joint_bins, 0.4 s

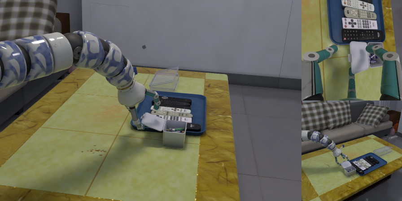R joints 64 5 -35 16 121 20 -102, 821 -490 88, 50 -28 -82, -50 -87 0, 80, tips 0 -48 146, 41 24 147, -42 24 147. Torso joints 349. Camera -333 -673 594, 92 13 -36, 15 -99 4

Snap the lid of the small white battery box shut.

137 136 126 126 134 137 132 143 128 128 128 128 128 128 128 128 128 128
